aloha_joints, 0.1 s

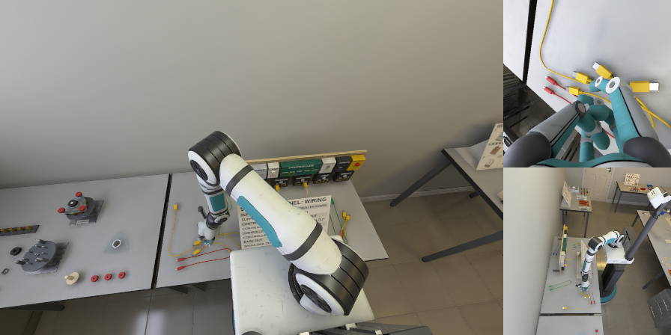R joints -40 66 111 -65 -25 -138, 351 368 861, -7 44 -89, -47 -81 -36, 26, tips 0 32 89, 19 -6 147, -2 -9 125, -12 17 146, 17 5 104. Torso joints 911. Base. Camera 15 179 1848, 59 -9 -80, -14 -99 0
[-0.694, 1.145, 1.940, -1.131, -0.439, -2.403, 0.16, 0.000, 0.032, 0.089, 0.019, -0.006, 0.147, -0.002, -0.009, 0.125, -0.012, 0.017, 0.146, 0.017, 0.005, 0.104, 0.911, 0.000, 0.000, 0.000]

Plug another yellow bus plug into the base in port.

[-0.652, 1.129, 2.019, -0.930, -0.488, -2.509, 0.19, 0.000, 0.029, 0.100, 0.018, -0.007, 0.147, -0.012, -0.017, 0.107, -0.012, 0.017, 0.146, 0.020, 0.006, 0.094, 0.911, 0.000, 0.000, 0.000]
